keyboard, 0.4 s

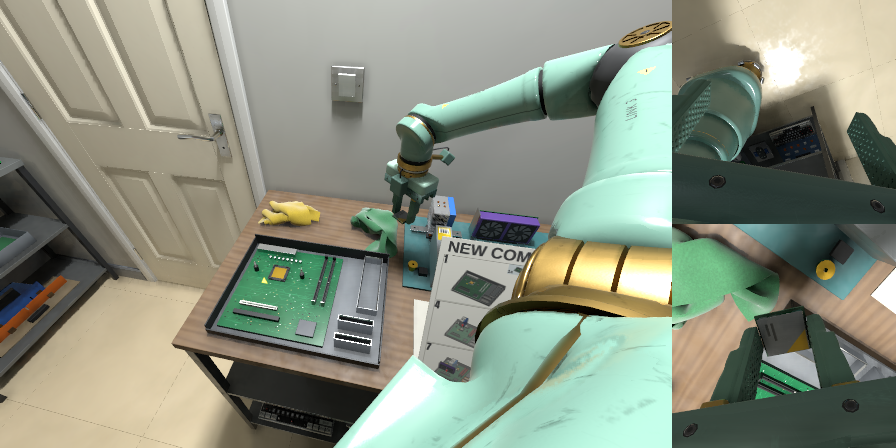R 162 444 515, 1 100 0, 57 -1 -82, 37. L -498 350 -311, -1 100 0, -68 -1 73, 110. Base. Head -43 43. Camera 613, 0 68 73, 100 0 0

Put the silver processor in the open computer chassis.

R> a77 f10 s16 e14 x5
